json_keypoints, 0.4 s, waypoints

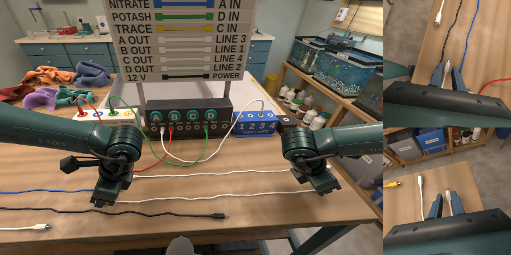R 360 -379 884, 0 -65 -76, -100 -1 0, 22. L 355 215 883, -2 50 -87, 100 4 0, 22. Base. Camera 115 -5 1296, 78 -4 -62, -6 -100 0
{"right": {"points": [359.0, -301.8, 975.9, 380.6, -379.1, 884.2, 338.5, -379.5, 884.4]}, "left": {"points": [357.7, 155.0, 986.9, 376.1, 215.6, 882.8, 334.0, 213.9, 882.9]}, "base": [0.0, 0.0, 0.000]}

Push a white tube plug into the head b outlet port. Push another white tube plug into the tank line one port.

{"right": {"points": [358.8, -302.3, 958.4, 380.6, -379.2, 866.3, 338.5, -379.5, 866.3]}, "left": {"points": [358.0, 155.1, 969.0, 376.1, 215.7, 864.9, 334.0, 213.8, 864.9]}, "base": [0.2, -0.4, 0.000]}
